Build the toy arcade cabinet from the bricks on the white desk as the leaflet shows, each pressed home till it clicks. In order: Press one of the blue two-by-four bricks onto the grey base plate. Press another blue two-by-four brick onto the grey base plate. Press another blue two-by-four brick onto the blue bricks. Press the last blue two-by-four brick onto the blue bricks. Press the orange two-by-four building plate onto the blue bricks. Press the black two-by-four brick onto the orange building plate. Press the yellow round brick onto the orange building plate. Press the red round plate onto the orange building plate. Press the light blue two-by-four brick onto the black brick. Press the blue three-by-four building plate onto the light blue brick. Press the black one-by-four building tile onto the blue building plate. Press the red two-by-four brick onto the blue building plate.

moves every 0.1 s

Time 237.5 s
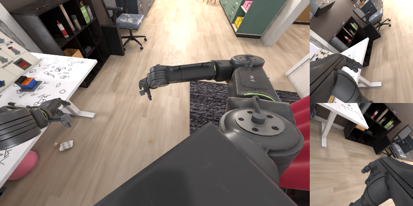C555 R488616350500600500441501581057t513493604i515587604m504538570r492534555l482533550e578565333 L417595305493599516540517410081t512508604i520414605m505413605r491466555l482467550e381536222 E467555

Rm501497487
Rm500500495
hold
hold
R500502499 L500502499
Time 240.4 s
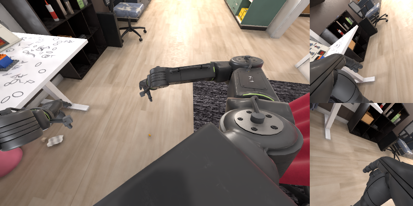C555 R488618350500600499441501581061t512489603i513589604m505537562r492534555l482533550e578566333 L417597305493599516540517410081t512508604i520414605m505413605r491466555l482467550e380538222 E467555

R500521499e500521501 L500521499e500522500
R501522499e500523501 L501522499e500523500
R501526499e500527500 L501526499e500527501
R500525499e500526500 L501525499e500526501
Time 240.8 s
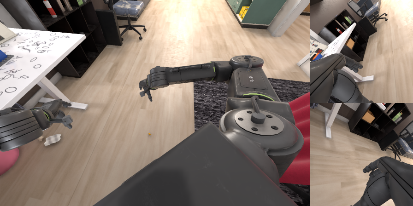C555 R488618350500600500441501581061t512489603i513589604m505537562r492534555l482533550e578566333 L417597305493599516540517410081t512508604i520414605m505413605r491466555l482467550e380537222 E467555

R500523499e499524500 L500523499e500524500
R500522499e499523501 L500522499e500523500
R500525500e499526500 L500525500e500525500
R500526500e499527500 L500526500e500526501
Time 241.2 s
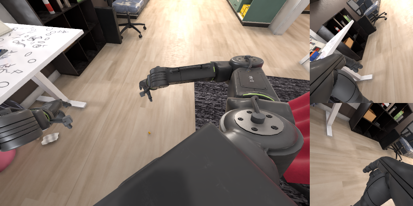C555 R488618350500600500441501581061t512489603i513589604m505537562r492534555l482533550e578566333 L417597305493599516540517410081t512508604i520414605m505413605r491466555l482467550e380537222 E467555

R500524500e499525500 L500524500e500525501
R500522499e500523500 L500523499e500524500
R501522499e500523500 L500522499e500523500
R500523499e500524500 L500523499e500524500
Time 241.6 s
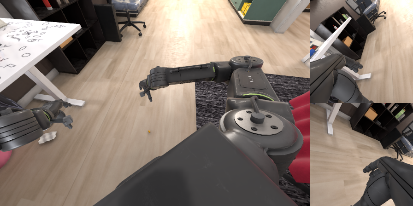C555 R488618350500600500441501581061t512489603i513589604m505537562r492534555l482533550e578566333 L417597305493599516540517410081t512508604i520414605m505413605r491466555l482467550e380538222 E467555

R500521499e500523501 L500521499e500522500
R500522499e499524501 L500522499e500524500
R500525499e500525500 L501525499e500525501
R500523500e500524500 L501524499e500524501
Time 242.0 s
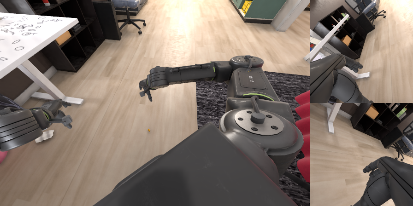C555 R488618350500600500441501581061t512489603i513589604m505537562r492534555l482533550e578566333 L417597305493599516540517410081t512508604i520414605m505413605r491466555l482467550e380537222 E467555

R500523500e500523500 L501523500e500523501
R500522500e500523501 L500522500e500523500
R501524499e500526500 L500524500e500526500
R500525499e500527500 L500526499e500527500
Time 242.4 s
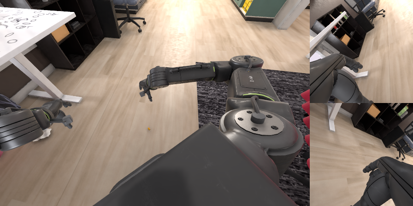C555 R488618350500600500441501581061t512489603i513589604m505537562r492534555l482533550e578566333 L417597305493599516540517410081t512508604i520414605m505413605r491466555l482467550e380537222 E467555

R500524499e500526500 L500525499e500526500
R500524500e499525500 L500524499e500525500
R500523500e500524500 L500523499e500524500
R500522500e500523500 L500522500e500523500
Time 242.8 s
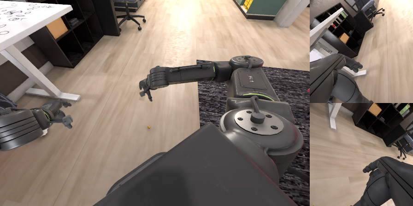C555 R488618350500600500441501581061t512489603i513589604m505537562r492534555l482533550e578566333 L417597305493599516540517410081t512508604i520414605m505413605r491466555l482467550e380538222 E467555

R500520499e500522501 L500520500e500521500
R500517499e500521501 L500516500e501519499
R501512499 L500512499
R500507500e500510500 L500507499e500510499
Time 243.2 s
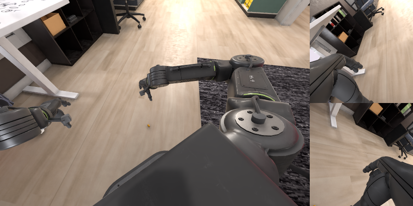C555 R488616350500600499441501581061t512489603i513589604m505537562r492534555l482533550e578565333 L417595305493599516540517410081t512508604i520414605m505413605r491466555l482467550e380536222 E467555

R500503500
hold
hold
hold
hold
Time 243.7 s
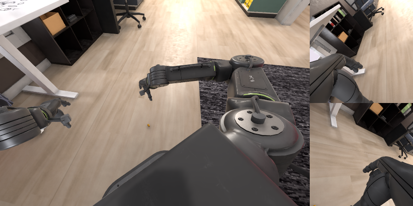C555 R488617350500600500441501581061t512489603i513589604m505537562r492534555l482533550e578566333 L417596305493599516540517410081t512508604i520414605m505413605r491466555l482467550e380537222 E467555

R500502499e500503500 L501503500e500503501
R500508499e500508500 L501508500e500508501
R500515499e500515500 L500515500e500515501
R501523500e500521500 L500523499e500522501
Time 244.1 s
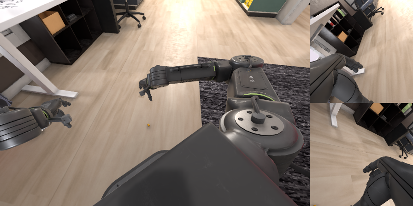C555 R488617350500600500441501581061t512489603i513589604m505537562r492534555l482533550e578565333 L417596305493599516540517410081t512508604i520414605m505413605r491466555l482467550e380536222 E467555

R501528500e500526500 L500529499e500527501
R500530500e500528500 L500530499e500529501
R500527500e499527500 L500527499e500527501
R500523499e499525500 L500523499e500525500
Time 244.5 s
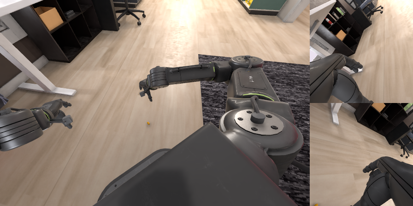C555 R488618350500600499441501581061t512489603i513589604m505537562r492534555l482533550e578565333 L417597305493599516540517410081t512508604i520414605m505413605r491466555l482467550e380536222 E467555

R500523499e500524500 L500523499e500524500
R500523499e500524500 L500523500e500524501
R500523500e499523500 L500523500e500523501
R500521500e500522500 L501522500e500522501
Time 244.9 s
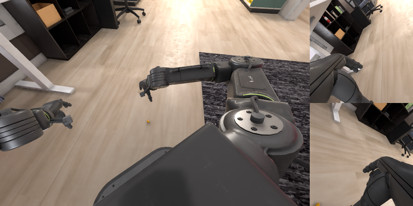C555 R488619350500600500441501581061t512489603i513589604m505537562r492534555l482533550e578566333 L417598305493599516540517410081t512508604i520414605m505413605r491466555l482467550e380537222 E467555

R500521500e500522501 L501521499e500522500
R500524500e500525501 L500524499e500525500
R500526500e500527500 L500526500e500527500
R500525499e500527500 L500526500e500527500
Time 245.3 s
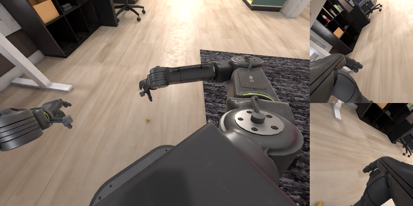C555 R488618350500600499441501581061t512489603i513589604m505537562r492534555l482533550e578565333 L417597305493599516540517410081t512508604i520414605m505413605r491466555l482467550e380536222 E467555

R500523499e500526500 L500523500e500525500
R500519499e500523501 L500519499e500522499
R500512500e500517501 L500512499e500516499
hold
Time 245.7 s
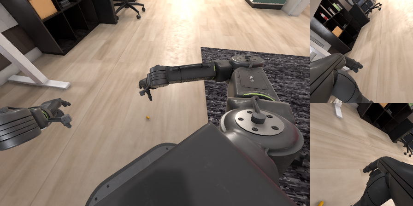C555 R488617350500600500441501581061t512489603i513589604m505537562r492534555l482533550e578566333 L417596305493599516540517410081t512508604i520414605m505413605r491466555l482467550e380537222 E467555

hold
hold
R500501500t500502501
R500505500t500511501i500495501
R501510500t500516501i500489501
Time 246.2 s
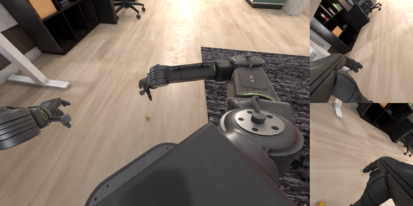C555 R488617351500600500441501581057t512493604i513587604m505537562r492534555l482533550e578566333 L417595305493599516540517410081t512508604i520414605m505413605r491466555l482467550e380536222 E467555

R501517500t500512500i500487501
R501524499t500510500i500487500
R500534499i500489500
R501542499t500506500i500495500
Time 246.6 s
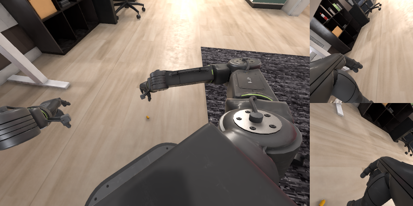C555 R488624350500600500441501581033t512508605i513570605m505537562r492534555l482533550e577568333 L417595305493599516540517410081t512508604i520414605m505413605r491466555l482467550e380536222 E467555

R501550499t500502500
R502554499t500509499i500492499m500500499r500500499l500500499
R501557499t500502500i499498500m501500500r500500501l500500501e490523497
R500558498t501507499i501492499r500500499l500500499
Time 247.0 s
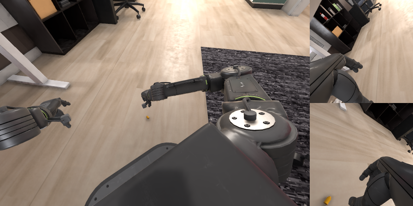C555 R489641350501600499441501581023t512514604i513564605m505537562r492534555l482533550e575576331 L417595305493599516540517410081t512508604i520414605m505413605r491466555l482467550e380536222 E467555

R498555498t500497500i500503500m500500501r500500501l500500501
R497551498
R498547499
R499543501
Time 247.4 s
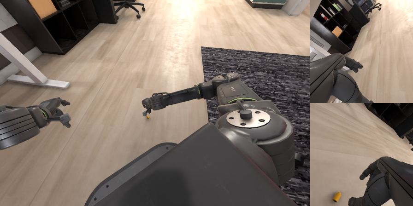C555 R488659350501600499441501581027t512512604i513566605m505537563r492534556l482533550e571584330 L417595305493599516540517410081t512508604i520414605m505413605r491466555l482467550e380536222 E467555

R500538501e488517495
R500532500
R500526499
R500521499
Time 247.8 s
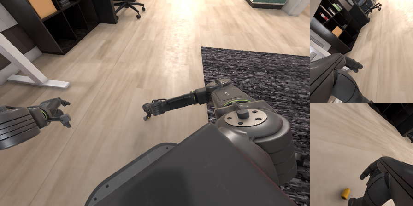C555 R488671350500600499441501581028t512512604i513567605m505537563r492534556l482533551e567589328 L417595305493599516540517410081t512508604i520414605m505413605r491466555l482467550e380536222 E467555

R500516499
R500511500
R500506500
hold
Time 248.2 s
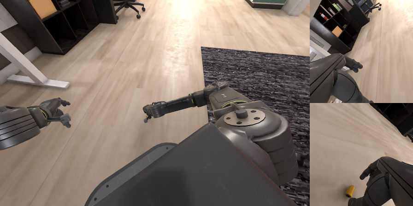C555 R488676350500600500441501581028t512512604i513567605m505537563r492534556l482533551e566592327 L417595305493599516540517410081t512508604i520414605m505413605r491466555l482467550e380536222 E467555

hold
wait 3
R500500501
hold
hold
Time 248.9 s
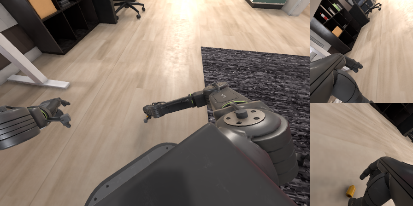C555 R488676350500600500441501581028t512512604i513567605m505537563r492534556l482533551e566592327 L417595305493599516540517410081t512508604i520414605m505413605r491466555l482467550e380536222 E467555

hold
R500504500
R500509500
R501513500
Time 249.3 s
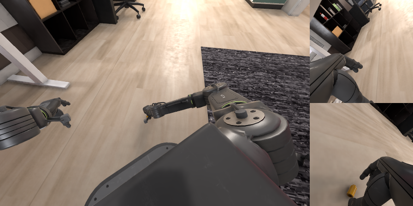C555 R488678350500600499441501581028t512512604i513567605m505537563r492534556l482533551e565592327 L417595305493599516540517410081t512508604i520414605m505413605r491466555l482467550e380536222 E467555

R501513500
R502511501
R501509500
R501507500
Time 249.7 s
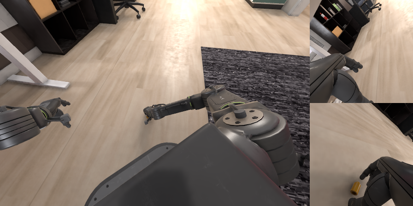C555 R488681350500600499441501581028t512512604i513567605m505537563r492534556l482533551e564595325 L417595305493599516540517410081t512508604i520414605m505413605r491466555l482467550e380536222 E467555

R500505500
hold
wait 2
R499499500
Ri500500501
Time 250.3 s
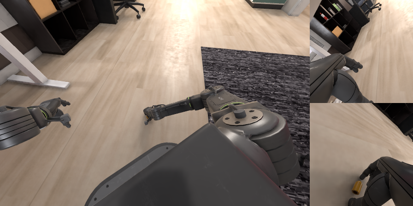C555 R488683350500600500441501581027t512512604i513567605m505537563r492534556l482533551e563595325 L417595305493599516540517410081t512508604i520414605m505413605r491466555l482467550e380536222 E467555

hold
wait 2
Rt500505500i500495499
hold
Rt500505500i500494500
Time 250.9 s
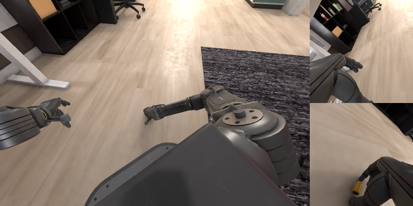C555 R488683350500600500441501581022t512515604i513562605m505537563r492534556l482533551e563595325 L417595305493599516540517410081t512508604i520414605m505413605r491466555l482467550e380536222 E467555

Rt500504500i500496500
Rt500504500i500496500
R500499500i500495500
Rt500504500i500496500
Ri500495500
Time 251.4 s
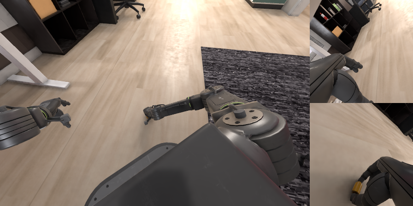C555 R488683350500600500441501581013t513521604i513556605m505537563r492534556l482533551e563595325 L417595305493599516540517410081t512508604i520414605m505413605r491466555l482467550e380536222 E467555

Rt500504500i500495500
Rt500504500i500495500
Rt500501500i500499500
Rt501506499i501494498m500500499r500500499l500500499
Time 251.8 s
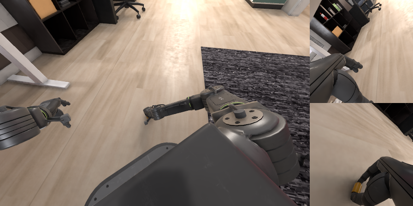C555 R488683350500600500441501581011t513522605i513554606m505537563r492534556l482533550e563595325 L417595305493599516540517410081t512508604i520414605m505413605r491466555l482467550e380536222 E467555

Rt501512497i502488496m500500497r500500497l501500498
Rt501515496i502486495
Rm500500497r500500497l501500498
Rt501515496i502485495m500500497l500500498
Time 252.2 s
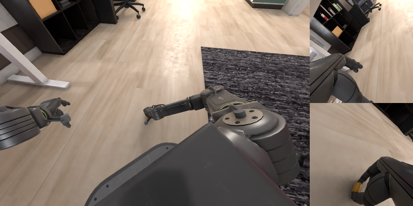C555 R488683350500600500441501581009t512524604i513553605m505537559r492534552l483533548e563595325 L417595305493599516540517410081t512508604i520414605m505413605r491466555l482467550e380536222 E467555

Rr500500498l500500498
Rm500500497r500500498l500500498
hold
Rm500500498r500500498l500500498
Rm500500498r500500498
hold
Rm500500498r500501498l500501499
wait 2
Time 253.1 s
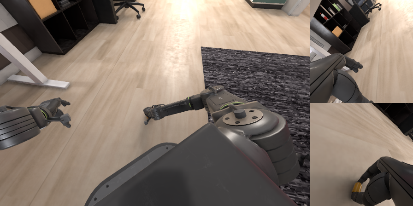C555 R488683350500600500441501581009t512524604i513553605m505537553r492534548l482534544e563595325 L417595305493599516540517410081t512508604i520414605m505413605r491466555l482467550e380536222 E467555

R500496500
R500493500
R500486500
R501481499
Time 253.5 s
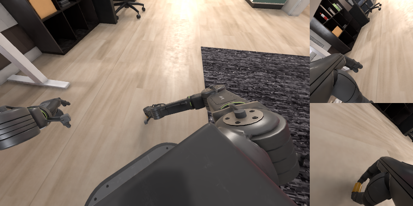C555 R488680350500600500441500581009t512524604i513553605m505537553r492534548l482534544e564594326 L417595305493599516540517410081t512508604i520414605m505413605r491466555l482467550e380536222 E467555

R500474499e507485507
R500469499
R500463499
R500458498
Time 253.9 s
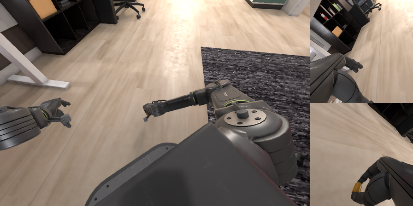C555 R488670350500600500441500581009t512524604i513553605m505537553r492534548l482534544e567590328 L417595305493599516540517410081t512508604i520414605m505413605r491466555l482467550e380537222 E467555

R501452499
R501448501
R501445501e513473508
R500443500
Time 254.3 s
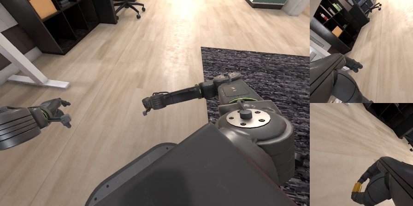C555 R488653350500600500441500581009t512524604i513553605m505537553r492534548l482534544e572582330 L417595305493599516540517410081t512508604i520414605m505413605r491466555l482467550e380537222 E467555

R500441500
R500442501
R500445501
R499449500
